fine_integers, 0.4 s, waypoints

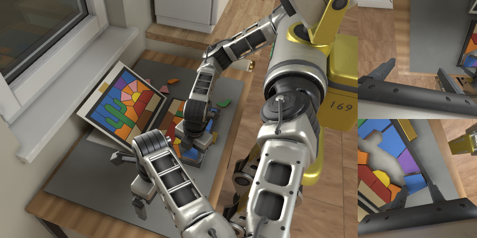R 268 112 55, 1 1 -100, -95 31 0, 51. L 296 341 170, 1 0 -100, -18 -98 0, 110. Base. Camera 132 637 839, 22 -63 -75, -94 -33 0
26826,11222,5483,-18404,25364,35,5090,29579,34105,17032,31281,-2777,114,11000,0,0,0

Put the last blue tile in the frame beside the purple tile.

26737,11238,4729,-18514,25340,104,4725,29582,34100,17032,31281,-2779,115,11000,-54,5,-1
